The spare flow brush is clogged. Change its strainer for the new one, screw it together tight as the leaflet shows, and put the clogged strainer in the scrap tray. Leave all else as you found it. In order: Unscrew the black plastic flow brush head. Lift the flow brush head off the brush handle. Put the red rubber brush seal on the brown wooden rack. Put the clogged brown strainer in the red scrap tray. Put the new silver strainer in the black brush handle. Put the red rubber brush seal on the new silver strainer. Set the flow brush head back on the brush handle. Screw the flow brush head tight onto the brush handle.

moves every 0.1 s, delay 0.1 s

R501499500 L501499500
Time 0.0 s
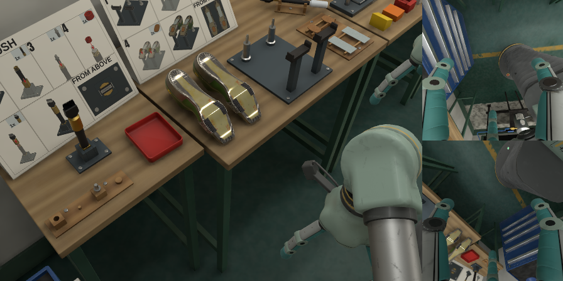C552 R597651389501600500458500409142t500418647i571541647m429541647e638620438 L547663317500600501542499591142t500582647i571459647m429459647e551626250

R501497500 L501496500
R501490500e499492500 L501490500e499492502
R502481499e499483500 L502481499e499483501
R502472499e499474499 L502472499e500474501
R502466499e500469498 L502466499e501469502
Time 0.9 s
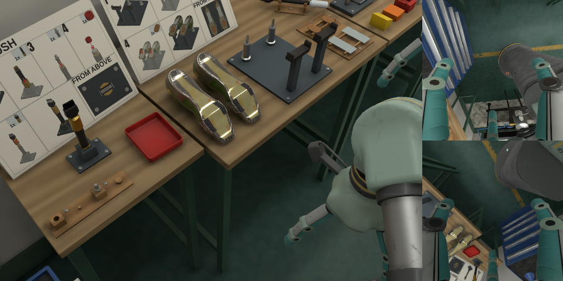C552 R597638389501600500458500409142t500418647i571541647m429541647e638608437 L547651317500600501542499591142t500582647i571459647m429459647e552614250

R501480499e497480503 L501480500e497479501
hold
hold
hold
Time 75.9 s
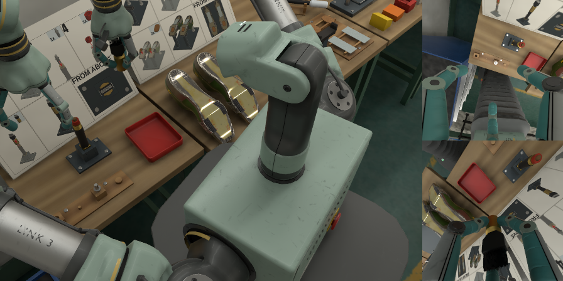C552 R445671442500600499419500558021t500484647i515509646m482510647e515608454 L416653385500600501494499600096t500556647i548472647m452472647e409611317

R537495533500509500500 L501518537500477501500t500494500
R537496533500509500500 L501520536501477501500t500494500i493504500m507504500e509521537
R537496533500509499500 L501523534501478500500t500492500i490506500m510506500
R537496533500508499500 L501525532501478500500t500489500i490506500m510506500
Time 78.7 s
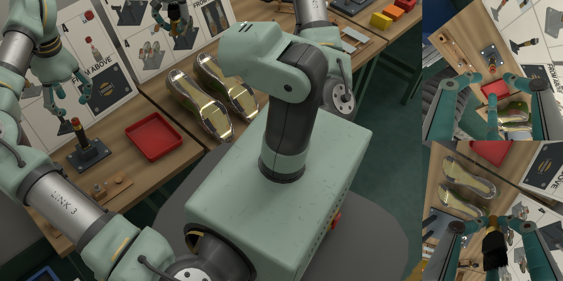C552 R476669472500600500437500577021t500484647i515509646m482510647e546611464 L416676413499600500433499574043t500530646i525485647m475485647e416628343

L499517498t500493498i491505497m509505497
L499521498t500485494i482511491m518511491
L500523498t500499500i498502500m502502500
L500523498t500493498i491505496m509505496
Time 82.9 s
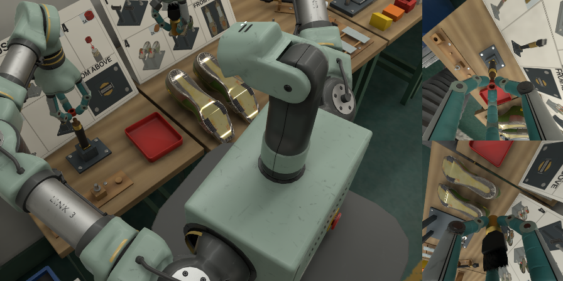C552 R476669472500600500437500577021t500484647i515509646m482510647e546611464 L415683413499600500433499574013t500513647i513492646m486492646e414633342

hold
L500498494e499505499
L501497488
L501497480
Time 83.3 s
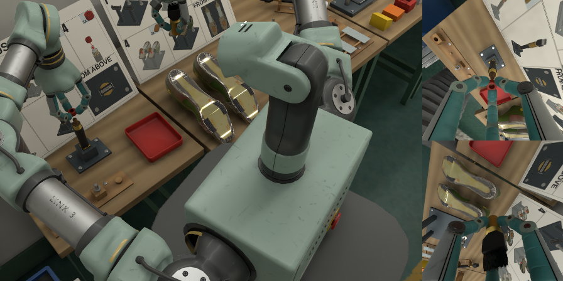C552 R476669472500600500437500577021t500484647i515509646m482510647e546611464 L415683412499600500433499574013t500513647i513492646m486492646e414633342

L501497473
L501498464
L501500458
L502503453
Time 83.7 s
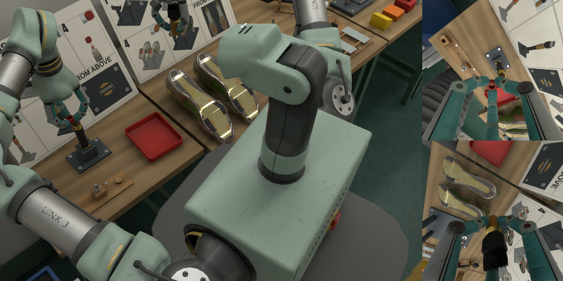C552 R476669472500600500437500577021t500484647i515509646m482510647e546611463 L415682404499600501433499574013t500513647i513492646m486492646e408634332

L502507450
L502513450
L502520451
L502527456
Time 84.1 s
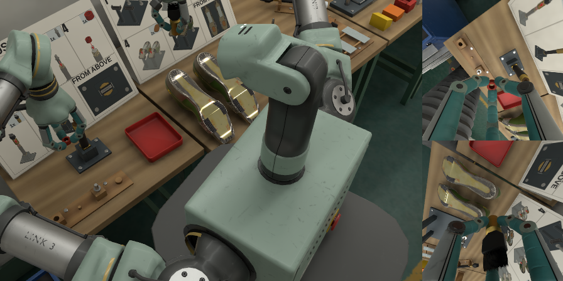C552 R476669472500600500437500577021t500484647i515509646m482510647e546611463 L416684390499600501433498574013t500513647i513492646m486492646e403637321

L502534461
L502540468
L502544475
L501546482e497536485
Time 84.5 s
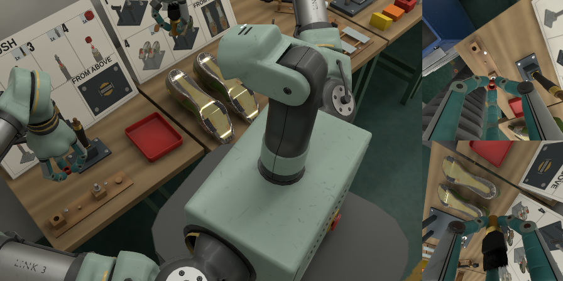C552 R476669472500600500437500577021t500484647i515509646m482510647e546611463 L416695377499600501433499574013t500513647i513492646m486492646e399645310

L501544488
L501539493
L501534496
L501527498
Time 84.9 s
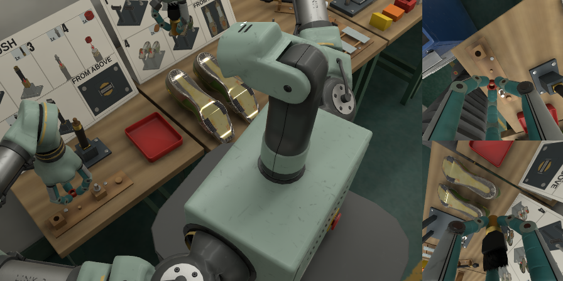C552 R476669472500600500437500577021t500484647i515509646m482510647e546611464 L417710373499600500433499574013t500513647i513492646m486492646e398655305

L501520498
hold
hold
L500501499
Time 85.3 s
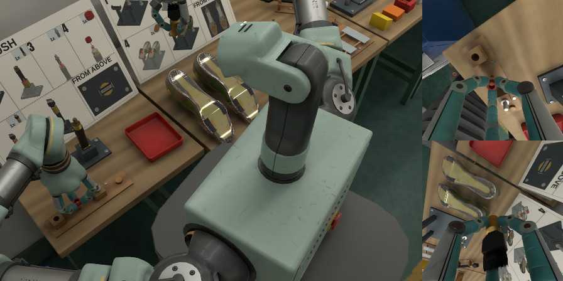C552 R476669472500600500437500577021t500484647i515509646m482510647e546611464 L417717372499600500433499574013t500513647i513492646m486492646e399660304

hold
hold
hold
hold
hold
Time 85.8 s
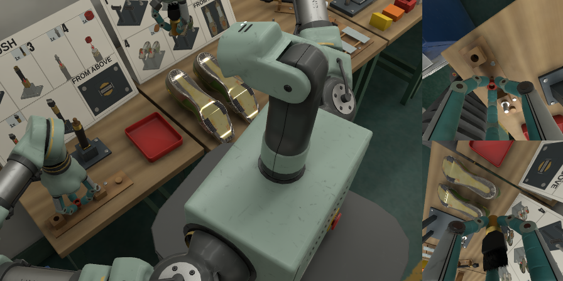C552 R476669472500600500437500577021t500484647i515509646m482510647e546611464 L417718373499600500433499574013t500513647i513492646m486492646e399661304

L501498499
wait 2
Rm510497496 L501500499
L500502499
L500504499
L500505499
Rm510496496 L501505499
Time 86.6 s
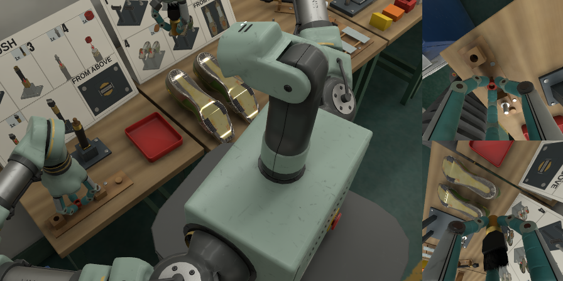C552 R476669472500600500437500577021t500484647i516509646m482511647e546611464 L417719373499600500433499574013t500513647i513492646m486492646e399661305

L501505499
L501505499
L501504499
L501504499
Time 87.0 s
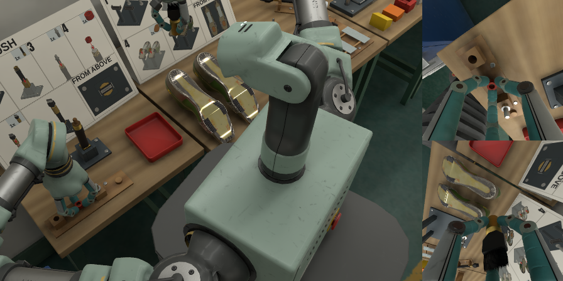C552 R476669472500600500437500577021t500484647i516509646m482511647e546611464 L417721373499600500433499574013t500513647i513492646m486492646e399663305

L500503499
L500503499
L500502499
L501502498
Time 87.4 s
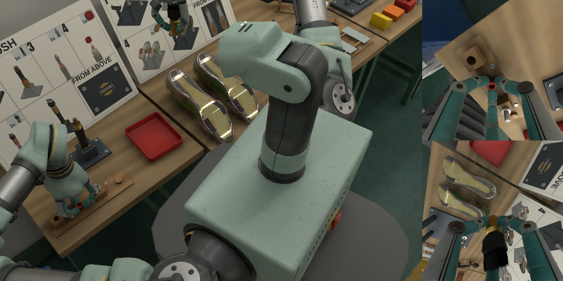C552 R476669472500600500437500577021t500484647i516509646m482511647e546611464 L417722373499600500433499574013t500513647i513492646m486492646e399663305

L501501498
L501501498
L500499499
hold
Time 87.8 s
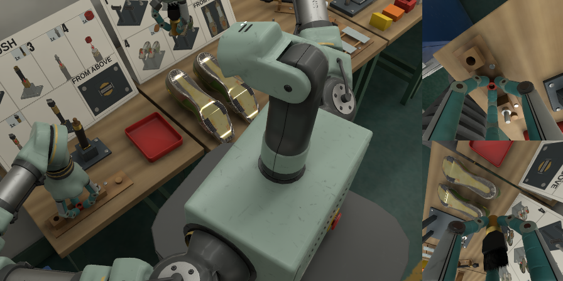C552 R476669472500600500437500577021t500484647i516509646m482511647e546611464 L417723373499600501433499574013t500513647i513492646m486492646e399664304

hold
L501499498
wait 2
Lt500498499i497501499m504502499
Lt500499500i499500500m501501500
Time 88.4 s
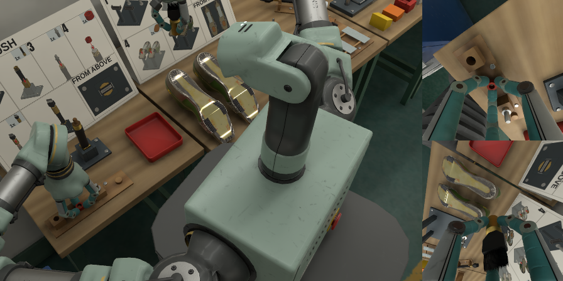C552 R476669472500600500437500577021t500484647i516509646m482511647e546611464 L417723373499600500433499574013t500513647i513492646m486492646e399664305

L500498499t500501500i501500500m499500500
Lt500503500i502499500m498499500
Lt500504500i503498500m497498500
Lt500507500i505497500m495497500
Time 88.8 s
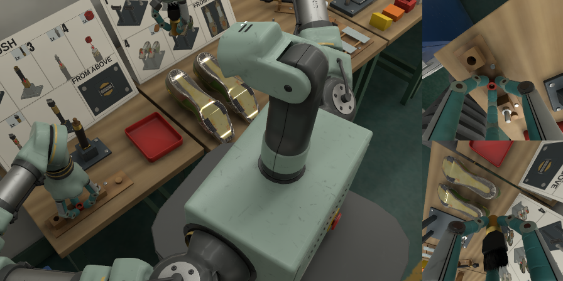C552 R476669472500600500437500577021t500484647i516509646m482511647e546611464 L417723373499600500433499574016t500514647i514491647m485491647e399664304

Li503499500m497498500
Lm499500500
hold
hold
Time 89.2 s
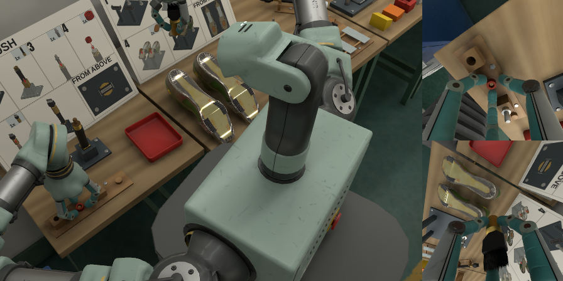C552 R476669472500600500437500577021t500484647i516509646m482511647e546611464 L417722373499600500433499574026t500521647i518490647m482489647e399664305

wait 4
Rm510495496
hold
hold
L501494498
L501487498
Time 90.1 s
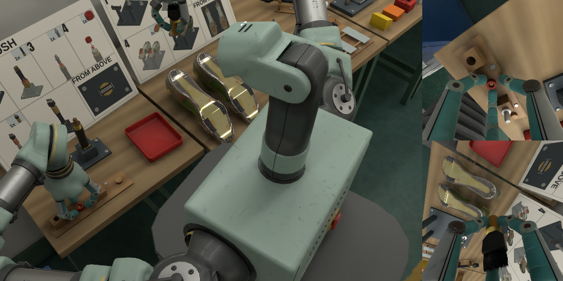C552 R476669472500600500437500577021t500484647i515509646m482510647e546611464 L417722373499600500433499574026t500521647i518490647m482489647e399664305

L501478499
L500471500
L500462502
L500455504
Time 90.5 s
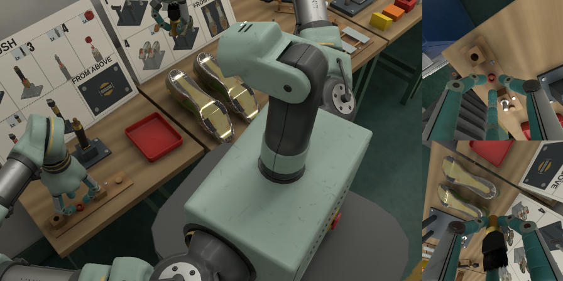C552 R476669472500600500437500577021t500484647i515509646m482510647e546611464 L417714373499600500433499574026t500521647i518490647m482490647e399658305

L500448507
L501445510
L501444515
L500446521
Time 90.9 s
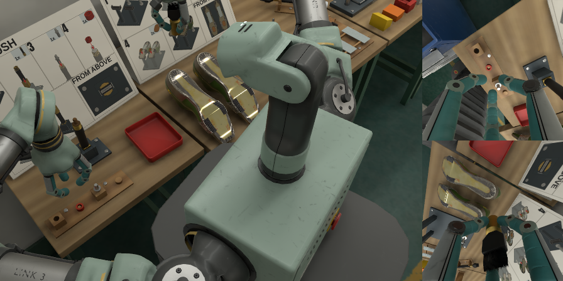C552 R476669472500600500437500577021t500484647i515509646m482510647e546611464 L417700376499600501433499574026t500521647i518490647m482490647e399650307

L500448527
L499452533
L499456539
L499462544
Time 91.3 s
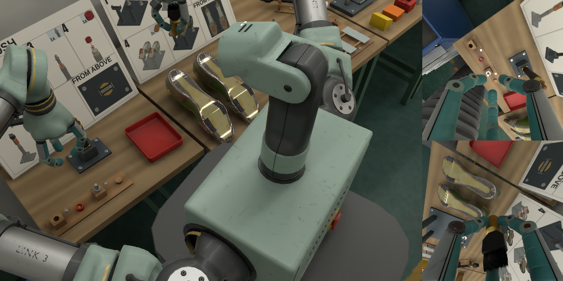C552 R476669472500600500437500577021t500484647i515509646m482510647e546611464 L416683385499600500433499574026t500521647i518490647m482490647e401637316

L499470548
L499479551
L499493550
L499507545
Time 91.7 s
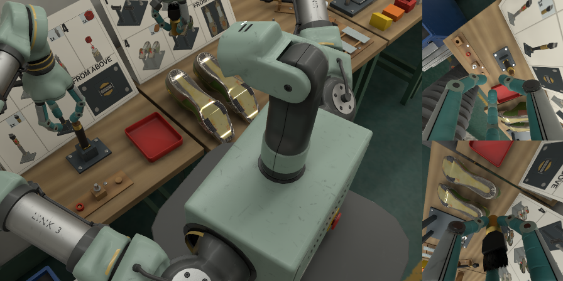C552 R476669472500600500437500577021t500484647i515509646m482510647e546611464 L416674401499600500433500574026t500521647i518490647m482490647e408628330

L499519532
L500525519
L500525508e502523512
L501520503
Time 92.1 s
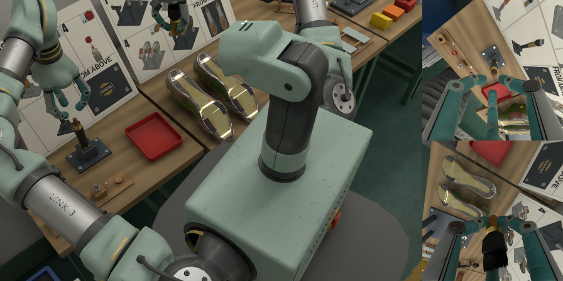C552 R476669472500600500437500577021t500484647i515509646m482510647e546611464 L415680412499600500433500574026t500521647i518490647m482490647e414630342

L501512500
hold
hold
hold
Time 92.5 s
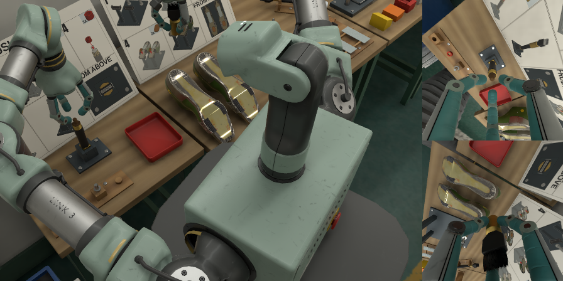C552 R476669472500600500437500577021t500484647i515509646m482510647e546610464 L415685413499600500433499574026t500521647i518490647m482490647e414635343

hold
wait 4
L500499497
hold
hold
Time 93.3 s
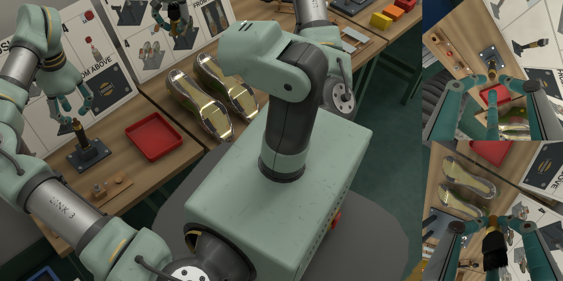C552 R476669472500600500437500577021t500484647i515509646m482510647e546611464 L415685413499600500433499574026t500521647i518490647m482490647e414635342

L501499498
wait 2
L501501499t500497499i497502499m503502499
L501504498t500495498i495503498m506503498
L501507498t500498499i498501499m502501499
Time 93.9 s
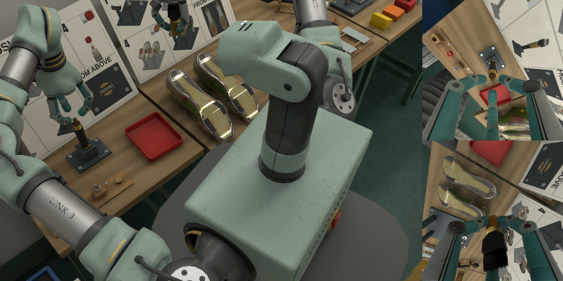C552 R476669472500600500437500577021t500484647i515509646m482510647e546611464 L415685413499600500433499574025t500521647i517490647m482490647e414635342

L501509498t500496499i496503498m505503498
L501510498t500500501i499500500m500501500
L501510498t500498499i497502499m504502499
L501508498t500502501i503498502m497499502
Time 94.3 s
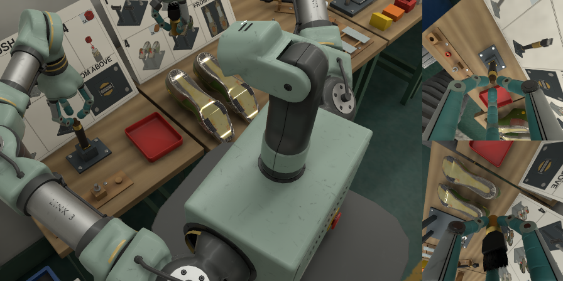C552 R476669472500600500437500577021t500484647i515509646m482510647e546611464 L415688413499600500433499574015t500516646i513492645m487492645e413637342

L500506498i502499502
hold
hold
hold
